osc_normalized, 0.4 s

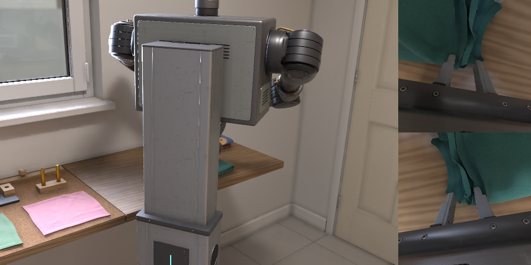R 388 122 41, 14 25 -96, 87 -50 0, 34. L 443 217 43, -8 -12 -99, -87 49 1, 35. Base. Camera -1082 -406 697, 89 33 -31, 35 -93 3

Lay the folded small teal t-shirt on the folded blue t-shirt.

[-0.037, 0.024, -0.003, 0.000, 0.000, 0.000, 0.37, -0.041, 0.023, -0.001, 0.000, 0.000, 0.000, 0.37, 0.000, 0.000, 0.000]
